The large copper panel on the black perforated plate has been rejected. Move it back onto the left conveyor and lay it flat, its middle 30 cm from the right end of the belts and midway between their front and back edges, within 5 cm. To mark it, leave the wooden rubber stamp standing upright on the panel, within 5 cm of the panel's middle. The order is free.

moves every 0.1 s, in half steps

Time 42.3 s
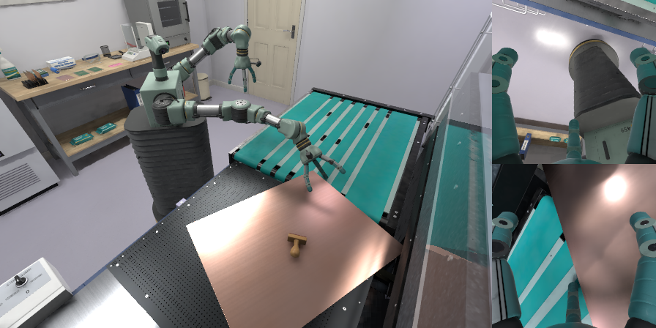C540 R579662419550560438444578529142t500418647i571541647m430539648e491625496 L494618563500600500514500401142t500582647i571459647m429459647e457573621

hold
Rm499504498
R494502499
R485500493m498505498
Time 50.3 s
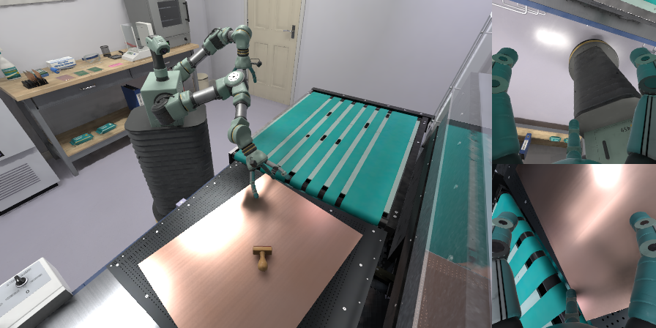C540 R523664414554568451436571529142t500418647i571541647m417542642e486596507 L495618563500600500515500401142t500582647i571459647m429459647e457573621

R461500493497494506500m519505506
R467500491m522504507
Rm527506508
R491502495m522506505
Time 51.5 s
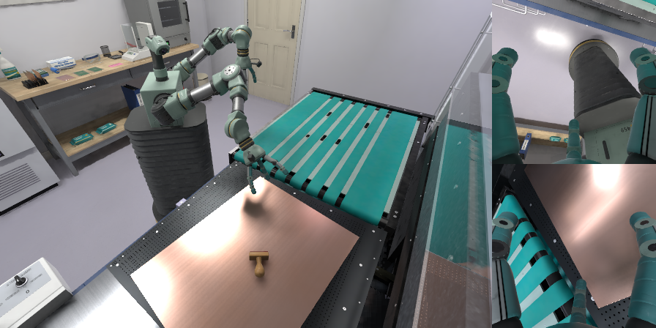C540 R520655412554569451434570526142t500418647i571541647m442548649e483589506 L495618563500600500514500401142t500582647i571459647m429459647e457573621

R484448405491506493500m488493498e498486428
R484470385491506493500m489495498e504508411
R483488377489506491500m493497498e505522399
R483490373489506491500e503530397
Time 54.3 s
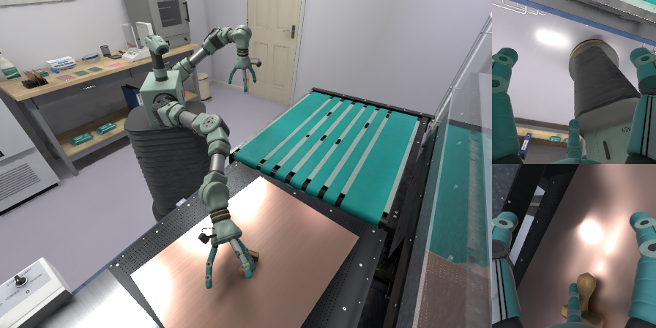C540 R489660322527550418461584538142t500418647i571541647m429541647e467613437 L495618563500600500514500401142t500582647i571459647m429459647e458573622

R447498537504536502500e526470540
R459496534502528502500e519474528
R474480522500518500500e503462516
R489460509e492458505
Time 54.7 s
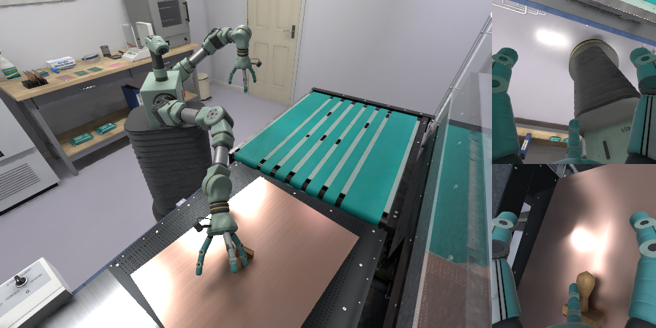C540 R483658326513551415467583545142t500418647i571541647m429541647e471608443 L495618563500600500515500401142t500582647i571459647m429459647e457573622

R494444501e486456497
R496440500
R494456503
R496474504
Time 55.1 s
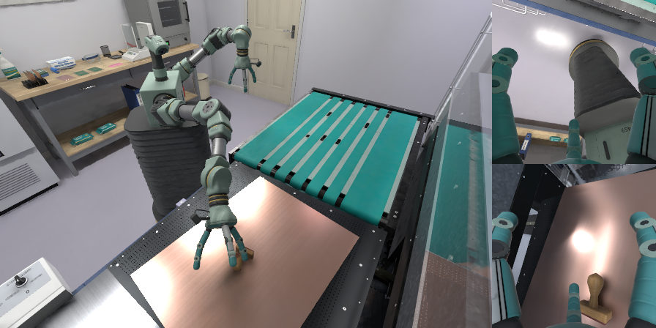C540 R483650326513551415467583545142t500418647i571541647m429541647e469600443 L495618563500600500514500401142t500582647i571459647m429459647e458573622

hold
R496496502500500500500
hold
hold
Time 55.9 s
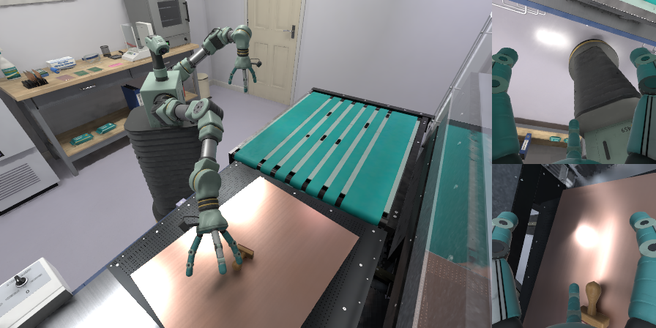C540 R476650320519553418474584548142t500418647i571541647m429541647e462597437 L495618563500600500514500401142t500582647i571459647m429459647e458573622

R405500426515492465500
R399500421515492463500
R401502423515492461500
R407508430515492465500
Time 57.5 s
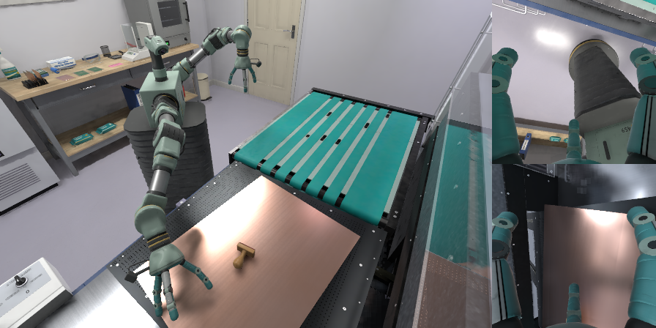C540 R456663306542556428493581559142t500418647i574534647m429541647e431607414 L495618563500600500514500401142t500582647i571459647m429459647e458573622

R521500576508494501500i499508499e531432531
R526500590510494501500i498509499
R529500598510492501500i497510499
R531500600510492503500i497511499
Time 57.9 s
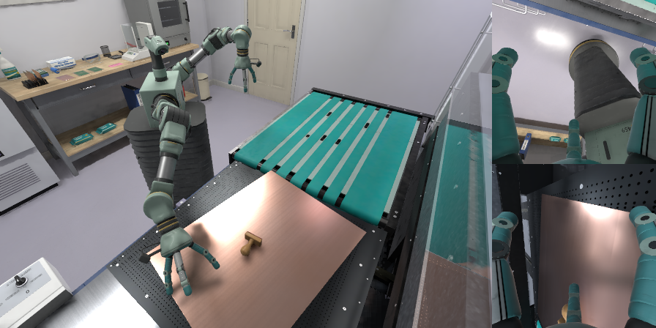C540 R460663320544559432489578561142t500418647i575536646m429541647e437595420 L495618563500600500515500401142t500582647i571459647m429459647e458573622

R533502597510492503500i496511500
R535504595510492503500i495511500e534452543
R534504585510494501500
R530504572510496499500i490510501
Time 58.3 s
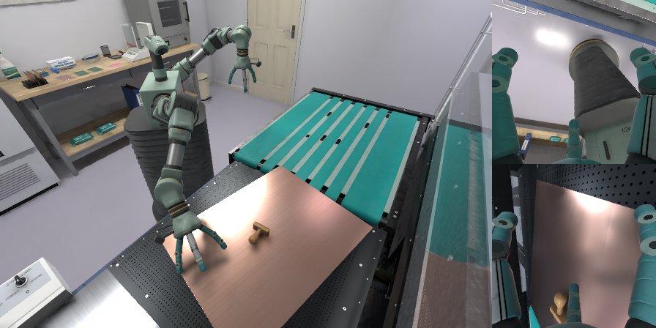C540 R466663335544563437482575563142t500418647i578538645m429541647e444585429 L495618563500600500514500401142t500582647i571459647m429459647e458573622

R523502554508498497500i489510502
R518502543508498495500i487510502
R513502531i486511502
R510504523506500495500i486512502
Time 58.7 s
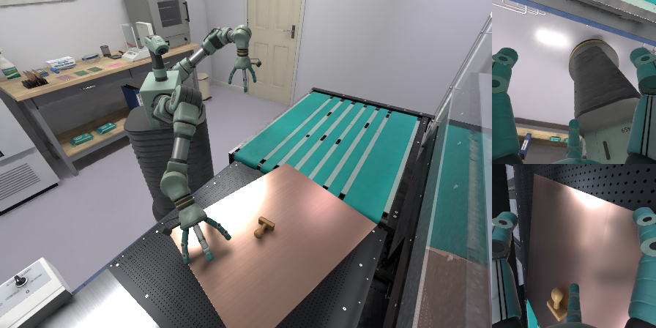C540 R468663341545565439480574564142t500418647i575539646m429541647e447582433 L495618563500600500515500401142t500582647i571459647m429459647e458573622

Ri486512501
Ri486513501
Ri486512501
Ri486513501
Ri485512501
R500504504i485512501
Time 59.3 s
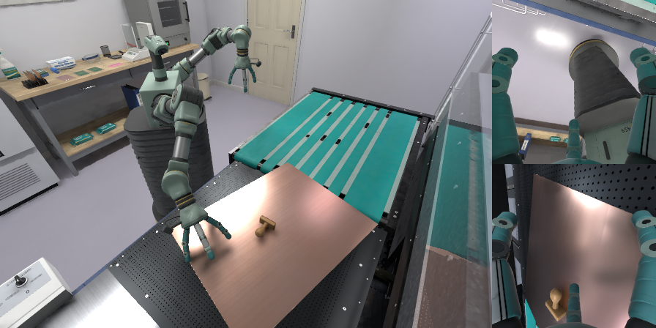C540 R469663342544566439479574564142t500418647i572541646m429541647e448582434 L495618563500600500514500401142t500582647i571459647m429459647e458573621

R490500497i485512501
R483494485e472500480
R495486466501502490500i487511501
R516480450497500486500i490510500
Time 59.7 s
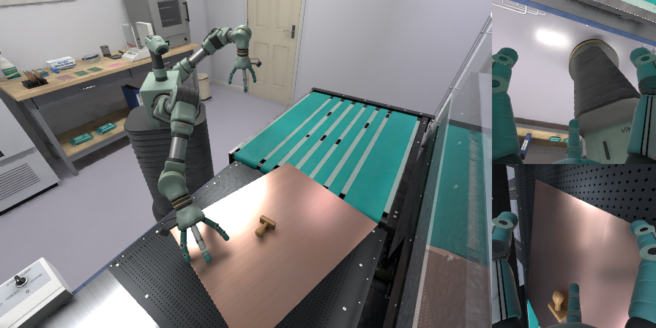C540 R467662339545565439480574564142t500418647i564550646m429541647e445582432 L495618563500600500515500401142t500582647i571459647m429459647e458573621

R540482432493498485500i494505500
R553486423491498485500i496500501
R561488418489498487500i498497502e488572455
R559490420487498487500i500495502e484580453
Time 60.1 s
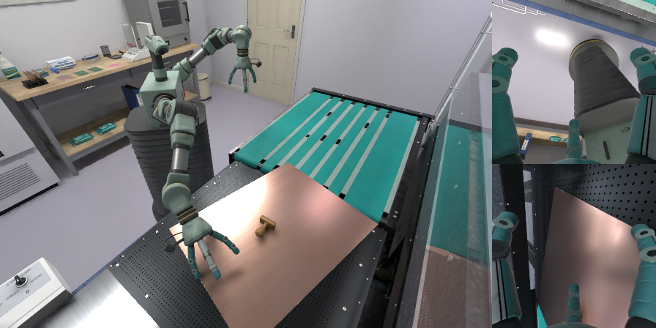C540 R477660325551558437485578560142t500418647i562552647m429541647e443590426 L495618563500600500514500401142t500582647i571459647m429459647e458573621

R556492427487498487500i502495501
R546496436487498489500i505493500
R537500446489498491500i507494499
R528504457i507494499
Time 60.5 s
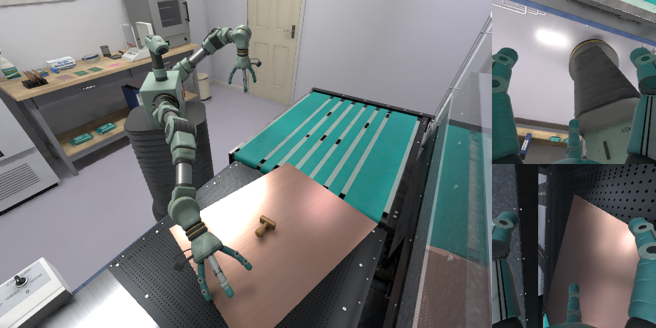C540 R486660313555551434489583554142t500418647i567544647m429541647e441605419 L495618563500600500514500401142t500582647i571459647m429459647e458573622

R516510476496500496500i505496499
R505514493
R505510508498498498500
R512506517
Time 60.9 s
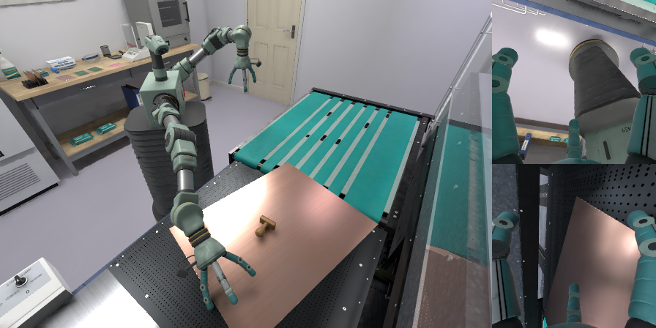C540 R488662311555549433489584553142t500418647i571537647m429541647e439613416 L495618563500600500514500401142t500582647i571459647m429459647e458573622

R520504522500496498500i501504499
R527502528502496498500
R533500533504494500500i500506499
R542500540504494500500i500507499
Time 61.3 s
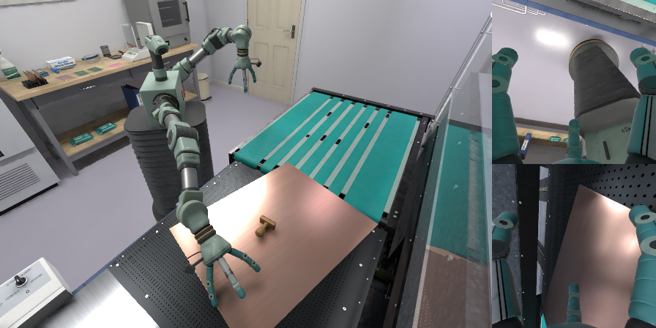C540 R492663314556550434486584552142t500418647i577535645m429541647e442611418 L495618563500600500514500401142t500582647i571459647m429459647e458573622

R557498553504492500500i498508500
R568498564504490498500i493508502
R579496571506490497500i489509504
R583498571506490495500i485508505e535482529
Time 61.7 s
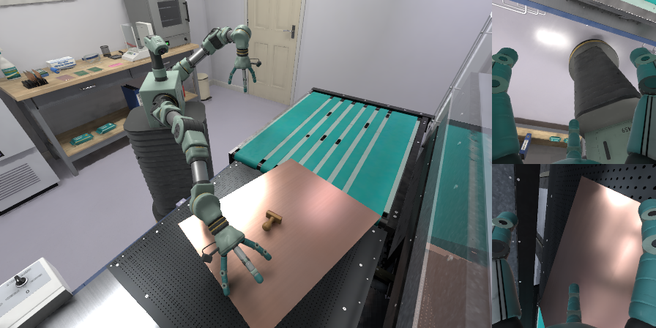C540 R503663324559551438482584552142t500418647i584537642m429541647e448606422 L495618563500600500515500401142t500582647i571459647m429459647e458573622

R580498569506490495500i482508506e537488529 L498498500
R578498565505490493500i479507506e545500534
R580498563505488493500i479508505e556514543
R580500563503488494500i481508504e560522543 L498498502
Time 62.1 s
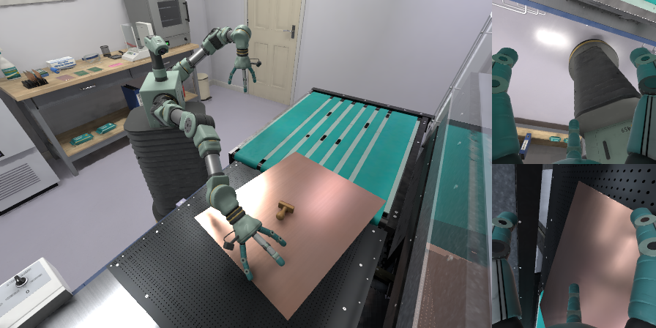C540 R517662334563552442478583551142t500418647i573538647m429541647e456605429 L495618563500600500515500401142t500582647i571459647m429459647e457573622

R582502561503488494500i483510502e554528543
R580500559503490494500i484511501e547528536
R571500550503492494500i485512501e537528529
R560500543503492492500e530530523
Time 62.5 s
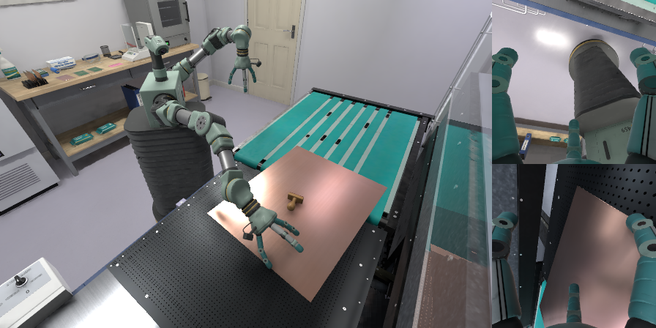C540 R530662342567551445476584548142t500418647i567540648m429541647e464608435 L495618563500600500514500401142t500582647i571459647m429459647e458573622

R545502532i490512500e522526518
R535504527503496494500i491511500e519526512
R526504520e511520507
R520504516505498493500i491511500e506518503
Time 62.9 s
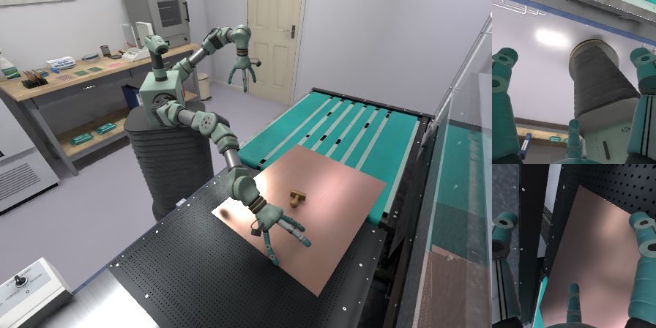C540 R535662345568550446475585547142t500418647i571540647m429541647e468611438 L494618563500600500514500401142t500582647i571459647m429459647e458573622

hold
Ri488511501 L500498500
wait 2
Ri486511501
R507504509
R514504517507498491500
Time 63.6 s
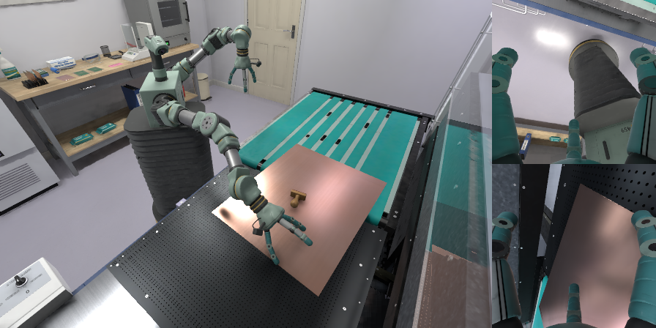C540 R536662346568550446474585547142t500418647i573541646m429541647e468612439 L495618563500600500515500401142t500582647i571459647m429459647e458573621

R522504526507496493500i485511501
R536504541507492493500
R547504552510492495500i483512502
R556502563510490495500i482512502
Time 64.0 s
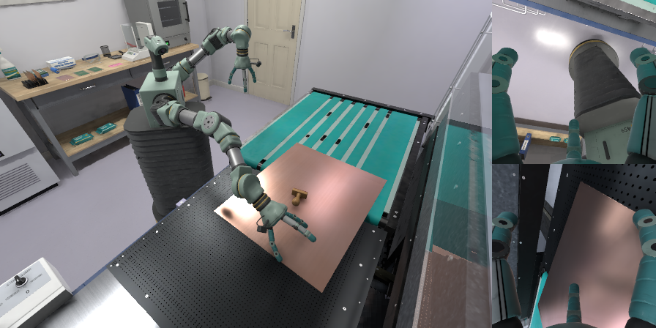C540 R540662350569551449472584546142t500418647i574541645m429541647e470611441 L495618563500600500514500401142t500582647i571459647m429459647e458573621

R563502573510490495500i481512503
R565504581512488495500i480511503
R568504586512488495500i479511503
R566504590512486497500i478511503
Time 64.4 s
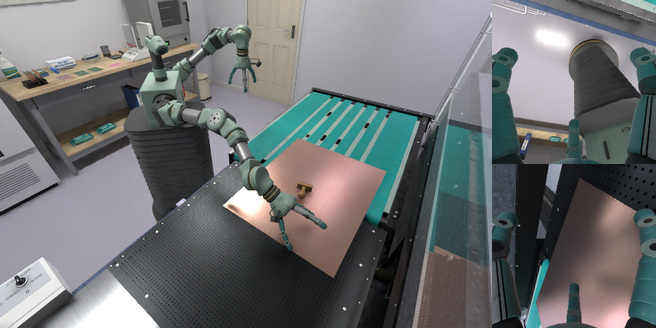C540 R550662361572553454467583545142t500418647i575541645m429541647e474611447 L495618563500600500514500401142t500582647i571459647m429459647e458573621

R564504593512486497500i478511503
R563504597512486497500i477511503
R561504597512488497500i477511503
R559504599512486497500i477511503
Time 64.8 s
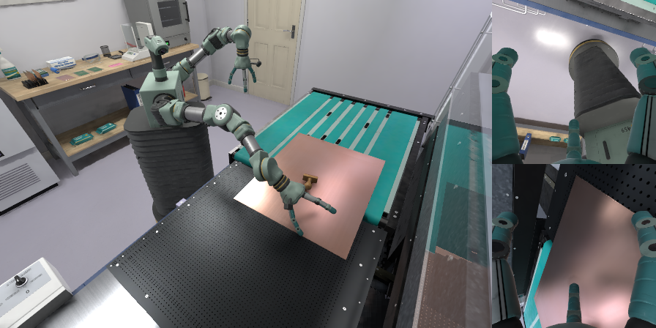C540 R560662375574555461462582543142t500418647i571542646m429541647e479610455 L495618563500600500515500401142t500582647i571459647m429459647e458573621

R555506600510486497500
R553504602512486497500
R551504604512486499500
R549504604512488499500
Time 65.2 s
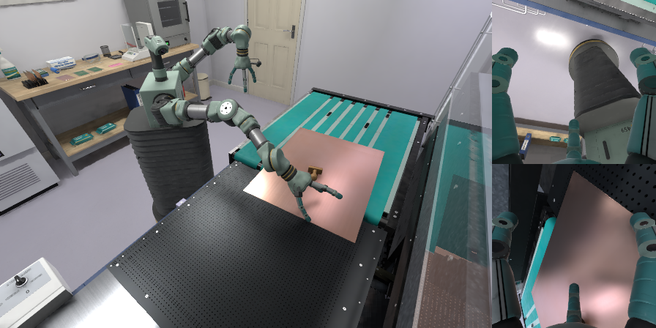C540 R568662390575557468456580541142t500418647i570542647m429541647e483609463 L495618563500600500514500401142t500582647i571459647m429459647e458573621

R545506604510488499500i480510502
R544506609512488499500
R542506609512486499500
R538506609512486499500
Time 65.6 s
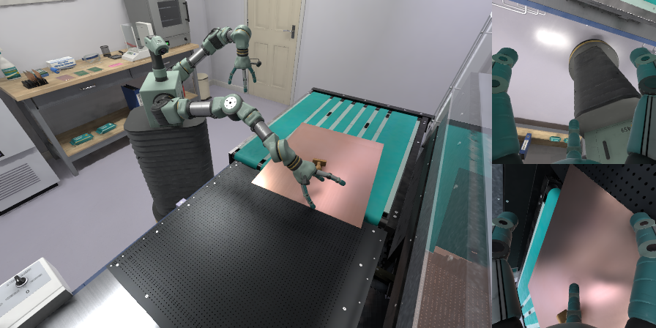C540 R575663406576560474451578538142t500418647i571542647m429541647e486608473 L495618563500600500514500401142t500582647i571459647m429459647e458573621

R536506609512486499500i480509502
R531506602512488499500
R526506590510490499500
R518506571510492499500
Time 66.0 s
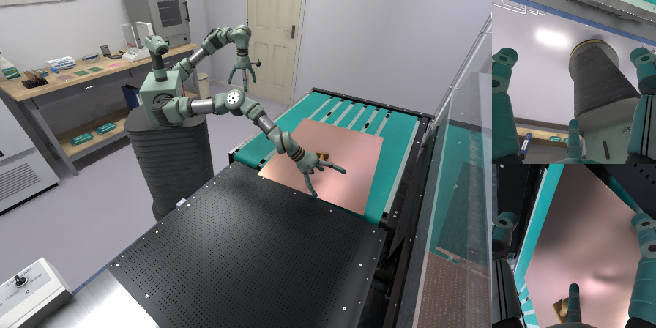C540 R580663421576562480446577534142t500418647i572544646m429541647e488607481 L495618563500600500514500401142t500582647i571459647m429459647e458573621

R515504559i479506503
R510504543510496497500
R507504536
R504504528i482505503
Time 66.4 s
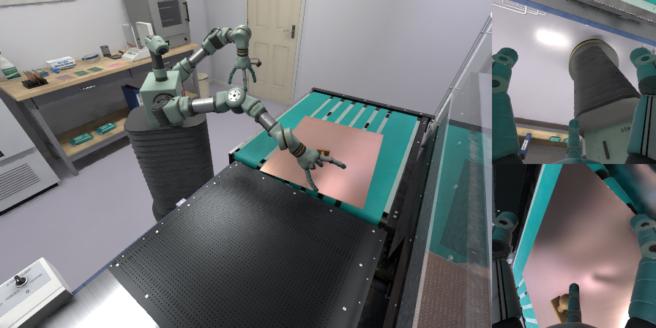C540 R582663428576563483444576533142t500418647i569543647m429541647e488606485 L495618563500600500514500401142t500582647i571459647m429459647e457573621

hold
Ri483505503
Ri483505503
hold
R503502512i483504503
R496500500
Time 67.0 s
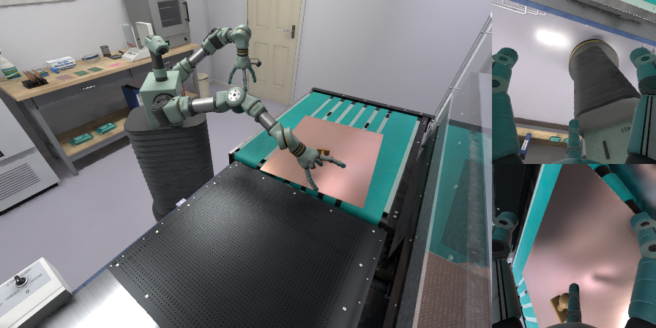C540 R582663428576563483444576533142t500418647i570542647m429541647e488606486 L495618563500600500514500401142t500582647i571459647m429459647e457573621

R487494489t500504500i492501502m504498500
R487480487t500512500i499499501m510494500
R491462495i504499499m510494500
R494444503504496498500t500510500m509494500e491472489
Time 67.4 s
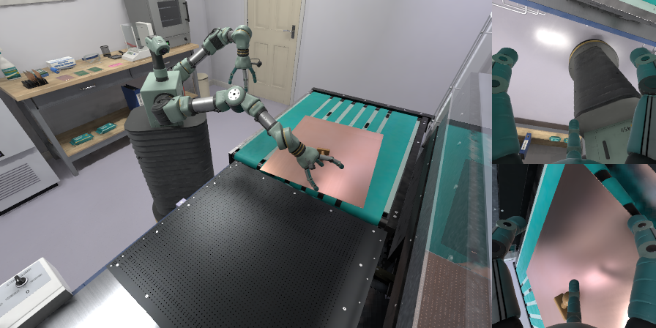C540 R581660427577562485445576535131t500429647i568541647m439536647e488604484 L495618563500600500515500401142t500582647i571459647m429459647e457573621

R491434509500492498500t500507500m509494500 L494496503
R487436515498484496500t500506500m510494500
R488446525494478497500t500505500m510495500 L496498502
R491458537494474497500t500504500m510495500
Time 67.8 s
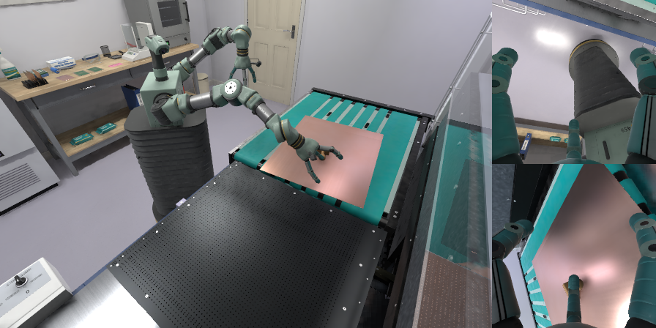C540 R580650430579561492443577528119t500437647i570541647m450529647e485596483 L495618563500600500514500401142t500582647i571459647m429459647e457573622

R490468547492472497500t500504500m510495500
R489478551492472497500t500505500m510494500
R487484553492472497500t500505500m510494500
R487486553494472497500t500505500m510494500e500496518
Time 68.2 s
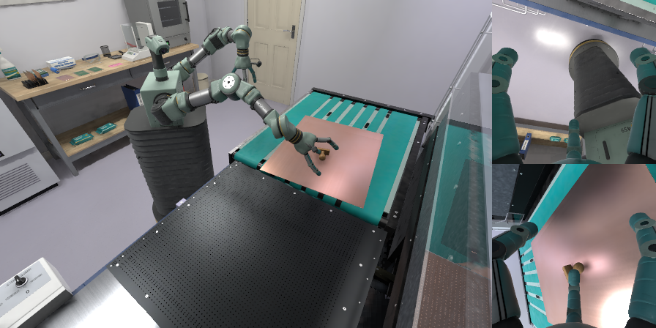C540 R579647438581559502441579515107t500442647i570541647m461523647e484591486 L495618563500600500514500401142t500582647i571459647m429459647e457573621

R487488553494474497500t500505500m510494500e502500522
R487488553494474497500t500505500m509495500
R487490555492472497500t500505500m505497500
R487492553492472497500t500505500m503498500
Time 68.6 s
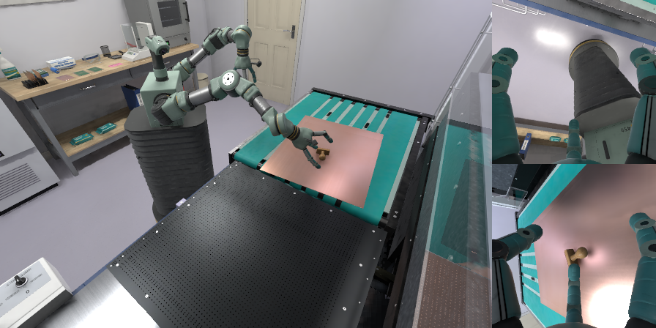C540 R577645448580558513441581501096t500448647i570541647m470517647e483589489 L495618563500600500515500401142t500582647i571459647m429459647e457573621

R489496553492472497500t500505500e503504514
R495504553494474497500t500505500e511520515
R500514548494472499500t500505500e513530509
R508526541494474499500t500511500
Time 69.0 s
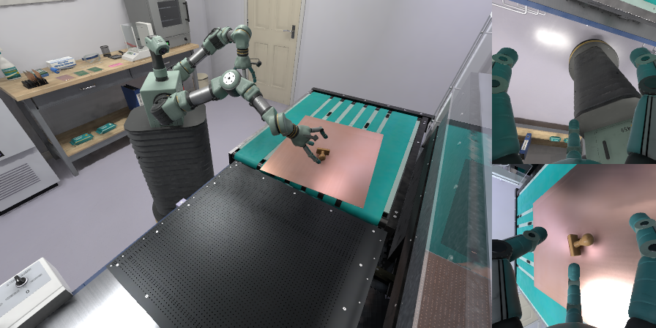C540 R576647457578558524444582488091t500454647i570541647m471517647e484590492 L495618563500600500514500401142t500582647i571459647m429459647e457573621

R513530531494474497500t500512500
R514534521494478497500t500508499i500499500m501499499e517550482 L496498500
R511530513494480497500t500502499i492494502m506497498e519558484
R509528509t500503500i498498500m501500500
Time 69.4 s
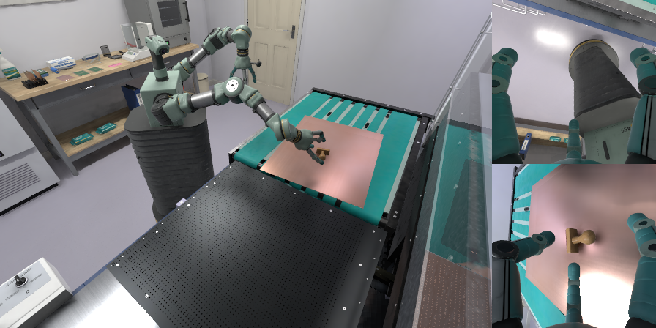C540 R579653461575557532447582478080t500464646i567538648m474515646e486597490 L495618563500600500514500401142t500582647i571459647m429459647e457573621

R509522509i492495499m499501500
R505512506i492496499m497501501
R500504504i491495499
Ri490495500
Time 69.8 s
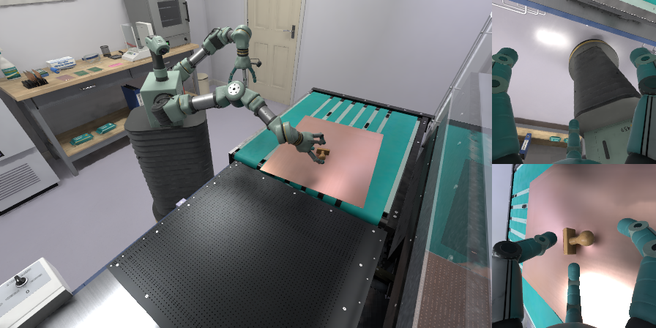C540 R580656461575557532448582477072t500467647i557533647m472516647e488601490 L495618563500600500514500401142t500582647i571459647m429459647e457573621

Ri490494500
Ri490494500
Ri490494500
Ri490494500
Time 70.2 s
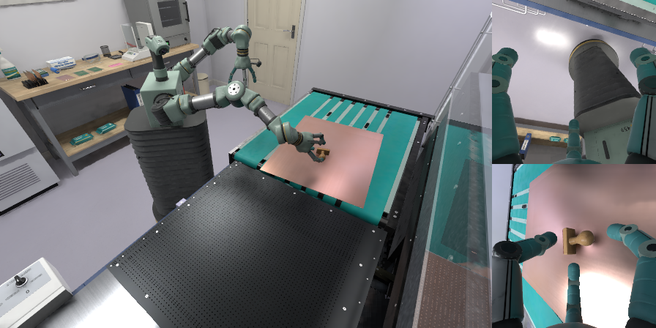C540 R580656461575557532448582477063t500467647i546526647m471516647e488601490 L495618563500600500514500401142t500582647i571459647m429459647e457573621

Ri490494500
Ri490494500
Ri490494500
R498498502t500503500i490494500m503499500
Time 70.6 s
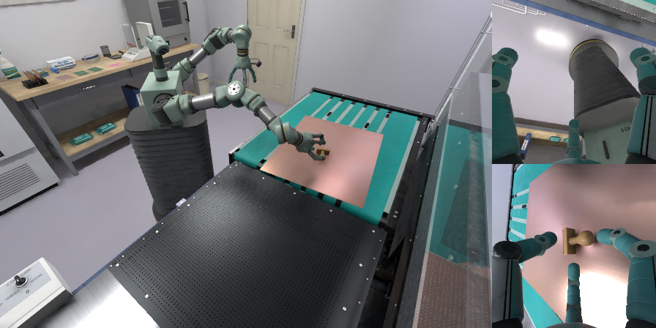C540 R580656461575557532448582477054t500467647i534520647m471516647e488601490 L495618563500600500514500401142t500582647i571459647m429459647e457573621

R503506506500500502500t500502500i496498500m502499500
R509518509t500507498i495497498m508496498
R515530513498500504500t500501500i497498500m501499500
R521540514t500504499i495497499m504498499
